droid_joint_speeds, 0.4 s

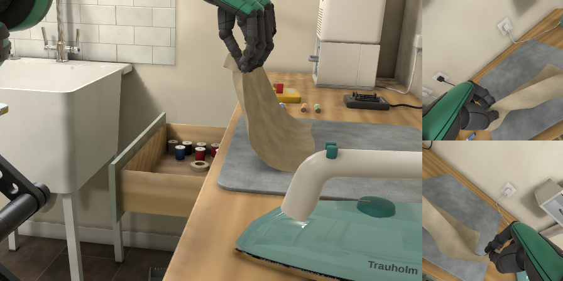R joints 110 18 -91 94 -117 83 -102, 547 43 359, 5 0 -100, 100 0 5, 0, tips 11 49 121, 23 55 127, 5 62 124, -13 55 123, -28 54 109. L joints -24 124 33 110 86 -48 49, 552 273 365, 5 0 -100, -100 1 -5, 0, tips 16 -47 124, 21 -61 124, 5 -57 125, -13 -55 122, -28 -57 110. Torso joints 242. Camera 607 -720 471, -13 94 -31, 99 15 3

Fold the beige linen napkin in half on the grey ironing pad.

[0.26, -0.03, 0.17, -0.02, 0.12, 0.19, -0.08, 1.00, 0.000, 0.000, 0.000, 0.000, 0.000, 0.000, 0.000, 0.000, 0.000, 0.000, 0.000, 0.000, 0.000, 0.000, 0.000, 0.34, -0.09, 0.10, -0.02, 0.19, -0.25, -0.20, 1.00, 0.000, 0.000, 0.000, 0.000, 0.000, 0.000, 0.000, 0.000, 0.000, 0.000, 0.000, 0.000, 0.000, 0.000, 0.000, 0.000]
